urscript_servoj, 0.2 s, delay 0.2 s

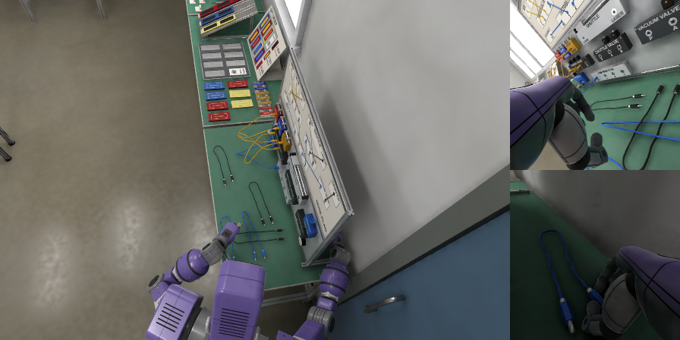R joints 70 22 -20 53 44 -49 23, 706 -230 -3, 13 47 -87, 96 -28 -1, 7, tips 18 31 107, 18 62 108, 6 44 74, -10 40 66. L joints 39 31 -17 139 12 -84 30, 483 162 139, 35 -3 -94, -93 9 -35, 11, tips 17 -29 107, 18 -65 108, 7 -44 74, -10 -41 66. Torso joints 425. Base. Camera -19 -21 1576, 50 14 -85, 39 -92 8
servoj([1.2231, 0.3835, -0.3520, 0.9260, 0.7682, -0.8516, 0.3938]) # right
rq_move(236) # right
set_thumb([0.018, 0.031, 0.107]) # right
set_index([0.018, 0.062, 0.108]) # right
set_middle([0.006, 0.044, 0.074]) # right
set_ring([-0.010, 0.040, 0.066]) # right
servoj([0.6749, 0.5329, -0.2897, 2.4206, 0.2063, -1.4717, 0.5182]) # left
rq_move(226) # left
set_thumb([0.017, -0.029, 0.107]) # left
set_index([0.018, -0.065, 0.108]) # left
set_middle([0.007, -0.044, 0.074]) # left
set_ring([-0.010, -0.041, 0.066]) # left
set_torso([0.425])
set_base([0.000, 0.000, 0.0000])

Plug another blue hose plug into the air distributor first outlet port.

servoj([1.2212, 0.3835, -0.3522, 0.9276, 0.7675, -0.8525, 0.3949]) # right
rq_move(255) # right
set_thumb([0.018, 0.039, 0.102]) # right
set_index([0.019, 0.053, 0.103]) # right
set_middle([0.006, 0.044, 0.071]) # right
set_ring([-0.010, 0.040, 0.063]) # right
set_index([0.017, -0.065, 0.108]) # left
